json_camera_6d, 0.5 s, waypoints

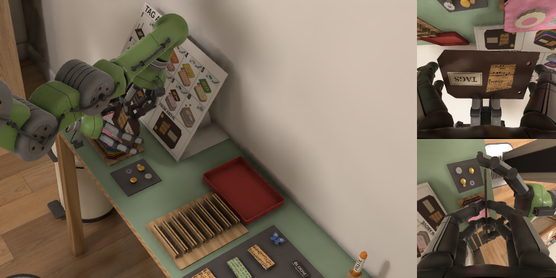R -203 -75 1560, -44 75 50, -80 -7 -60, 0, tips 19 -7 146, 18 6 146, -18 6 146, -18 -7 146. L -214 -41 1588, 81 5 58, -41 -66 63, 126, tips 19 89 137, 18 -89 137, -18 -89 137, -18 89 137. Base. Camera 1239, 8 -71 -70
{"right": {"position": [-0.203, -0.075, 1.560], "rotation": [0.411, 0.658, -0.631, -0.799, -0.073, -0.597], "gripper": 0.000, "thumb": [0.019, -0.007, 0.146], "index": [0.018, 0.006, 0.146], "middle": [-0.018, 0.006, 0.146], "ring": [-0.018, -0.007, 0.146]}, "left": {"position": [-0.214, -0.041, 1.588], "rotation": [-0.415, 0.748, 0.519, -0.405, -0.662, 0.630], "gripper": 0.126, "thumb": [0.019, 0.089, 0.137], "index": [0.018, -0.089, 0.137], "middle": [-0.018, -0.089, 0.137], "ring": [-0.018, 0.089, 0.137]}, "base": [0.000, 0.000, 0.000]}

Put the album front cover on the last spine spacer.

{"right": {"position": [-0.203, -0.075, 1.560], "rotation": [0.412, 0.659, -0.629, -0.798, -0.072, -0.598], "gripper": 0.000, "thumb": [0.019, 0.006, 0.139], "index": [0.018, -0.013, 0.136], "middle": [-0.018, -0.014, 0.136], "ring": [-0.018, 0.011, 0.136]}, "left": {"position": [-0.212, -0.041, 1.589], "rotation": [-0.414, 0.748, 0.519, -0.405, -0.662, 0.631], "gripper": 0.126, "thumb": [0.019, 0.077, 0.145], "index": [0.018, -0.078, 0.145], "middle": [-0.018, -0.077, 0.145], "ring": [-0.018, 0.078, 0.145]}, "base": [0.000, 0.000, 0.000]}
